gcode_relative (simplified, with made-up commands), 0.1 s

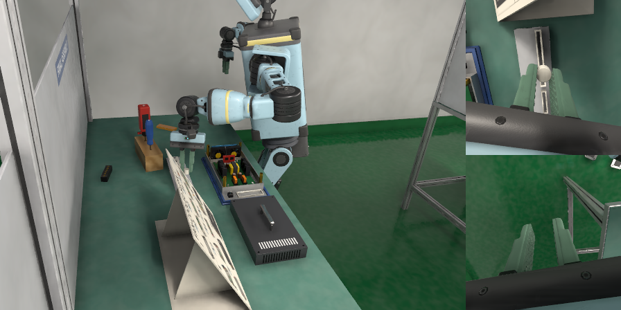R 259 -449 182, 0 1 -100, -49 87 1, 24. L 234 625 144, -2 25 -97, 99 10 1, 17. Base. Camera -27 1754 806, 8 -88 -46, -99 -13 6

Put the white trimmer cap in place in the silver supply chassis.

T2 G91 G1 X-21.2 Y-8.7 Z-1.4 A0.2 B0.1 C2.5 S0.0
